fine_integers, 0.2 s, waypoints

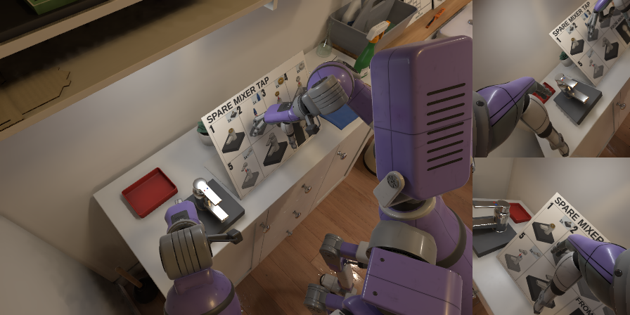R 454 -113 172, 0 0 -100, 100 0 0, 96, tips 15 -12 123, 24 105 124, 6 106 125, -10 40 66. L 511 232 187, -2 -3 -100, -77 64 -1, 96, tips 15 12 123, 24 -105 124, 6 -106 125, -10 -40 67. Camera 308 401 825, 27 -51 -82, -89 -45 -2
45373,-11275,17241,22214,22207,-5,9600,1499,-1229,12298,2370,10537,12435,587,10614,12531,-990,4015,6592,51102,23203,18672,13210,-28170,342,9600,1503,1229,12299,2395,-10540,12434,612,-10622,12529,-1033,-4025,6658

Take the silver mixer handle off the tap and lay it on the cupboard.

45363,-11286,17193,22211,22215,-4,9600,1493,-1193,12310,2377,10543,12432,544,10616,12531,-1012,4024,6617,51531,21856,19715,12516,-28770,59,9600,1503,1200,12308,2261,-10568,12423,617,-10623,12529,-1035,-4025,6648
